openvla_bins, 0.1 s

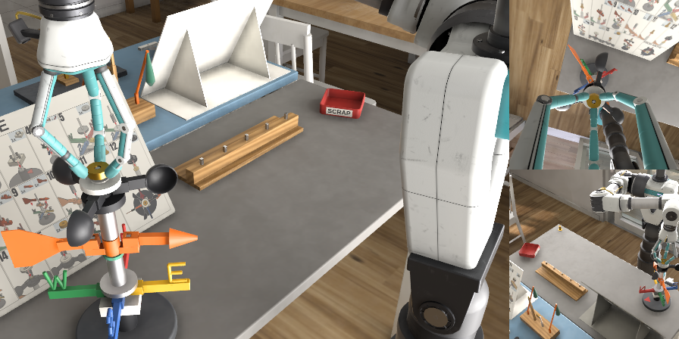R -207 -5 739, 0 84 55, 81 -32 49, 24, tips 0 -18 198, 14 10 198, -18 10 199. Base. Camera 1462, 0 -83 -55

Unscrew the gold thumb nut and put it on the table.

128 128 128 128 128 128 37 128 128 128 128 129 128 127 128 128 128 128 128
